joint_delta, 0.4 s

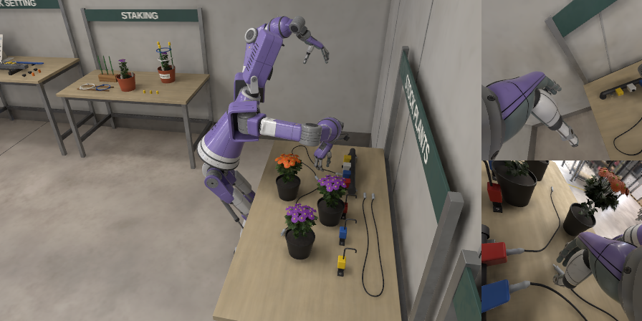R joints 116 30 -108 93 -78 99 28, 452 -156 86, 15 5 -99, -82 -55 -15, 27, tips 15 26 124, 24 68 125, 6 68 125, -10 40 66. L joints 21 137 41 100 123 -76 37, 431 223 526, 0 0 -100, -100 0 0, 96, tips 15 12 123, 21 -106 124, 4 -106 125, -13 -107 122. Torso joints 438. Base. Camera 134 -1840 1231, -6 84 -54, 100 4 -5

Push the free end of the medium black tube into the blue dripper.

R495479491480586511629499t500500500i500500500m500500500r500500499 L501500501499501499500500 B500500500
